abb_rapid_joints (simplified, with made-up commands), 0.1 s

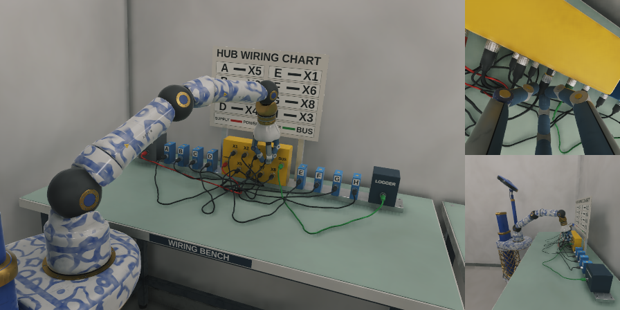R joints 3 54 -27 43 30 73 59, 724 -126 123, 26 5 -96, 15 -99 -1, 7, tips 0 -14 148, 6 9 145, -6 7 144. Torso joints 472. Base. Camera -421 -706 545, 81 51 -31, 55 -83 6
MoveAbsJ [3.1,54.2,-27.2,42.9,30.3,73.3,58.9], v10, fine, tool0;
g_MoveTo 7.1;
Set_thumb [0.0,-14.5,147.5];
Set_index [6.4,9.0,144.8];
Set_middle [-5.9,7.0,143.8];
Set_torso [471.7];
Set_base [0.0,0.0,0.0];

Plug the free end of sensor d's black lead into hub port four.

MoveAbsJ [3.3,54.8,-27.1,41.7,30.3,73.8,59.3], v50, fine, tool0;
g_MoveTo 0.0;
Set_thumb [0.0,0.4,140.4];
Set_index [-2.5,-0.9,137.9];
Set_middle [1.1,-1.0,138.8];
Set_base [0.0,0.2,0.0];
